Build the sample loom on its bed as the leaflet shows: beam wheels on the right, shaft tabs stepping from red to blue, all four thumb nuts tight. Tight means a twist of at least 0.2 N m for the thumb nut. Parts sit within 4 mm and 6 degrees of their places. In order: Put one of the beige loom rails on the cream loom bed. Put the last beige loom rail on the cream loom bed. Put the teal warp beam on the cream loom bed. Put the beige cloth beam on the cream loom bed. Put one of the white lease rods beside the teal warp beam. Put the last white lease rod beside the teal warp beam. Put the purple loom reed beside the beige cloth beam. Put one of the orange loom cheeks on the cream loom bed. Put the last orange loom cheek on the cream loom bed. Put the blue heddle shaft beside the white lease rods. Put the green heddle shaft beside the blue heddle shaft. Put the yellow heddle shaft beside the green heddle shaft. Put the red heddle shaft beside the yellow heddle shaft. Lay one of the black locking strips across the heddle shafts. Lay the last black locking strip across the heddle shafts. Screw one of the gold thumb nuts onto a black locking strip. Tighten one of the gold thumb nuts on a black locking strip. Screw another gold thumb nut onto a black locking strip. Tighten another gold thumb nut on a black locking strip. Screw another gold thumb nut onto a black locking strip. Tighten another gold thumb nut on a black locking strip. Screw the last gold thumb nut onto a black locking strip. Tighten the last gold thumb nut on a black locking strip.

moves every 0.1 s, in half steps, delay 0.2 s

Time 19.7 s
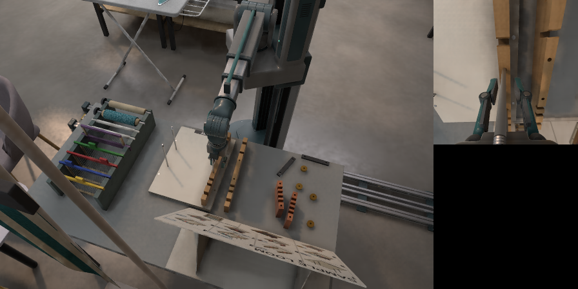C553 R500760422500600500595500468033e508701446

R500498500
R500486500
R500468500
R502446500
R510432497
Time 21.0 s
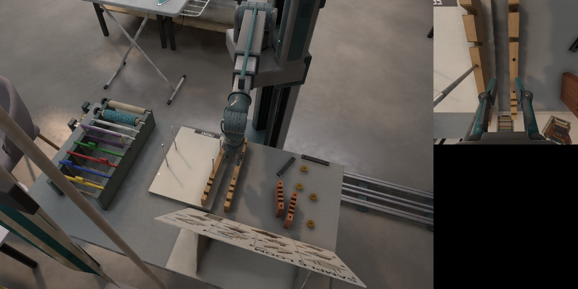C553 R516752419499600500596501472033e522694443

hold
hold
hold
R498514502
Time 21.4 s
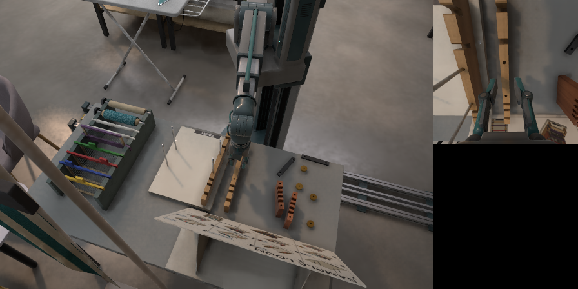C553 R520754418499600500596501472033e525696442

R498526504498500498500
R498540504
R498544502
R500542500
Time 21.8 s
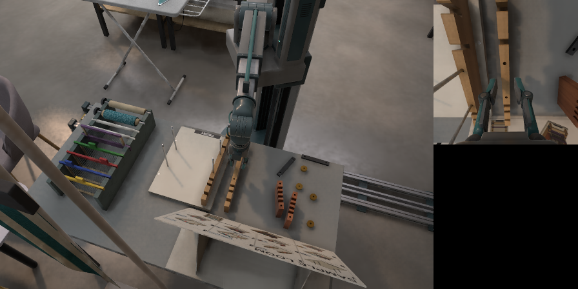C553 R520756418500600500596500472033e524698442

R500534500
R500522500
hold
hold
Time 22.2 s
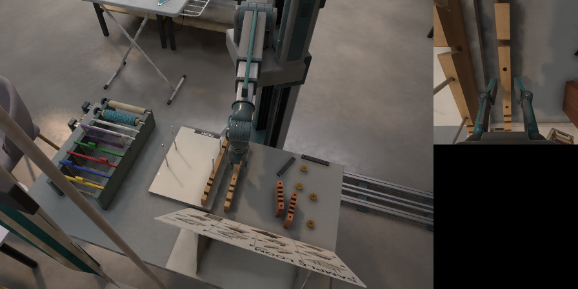C553 R520763418500600499596500472033e524704443

hold
R500500500500500500466
hold
hold
hold
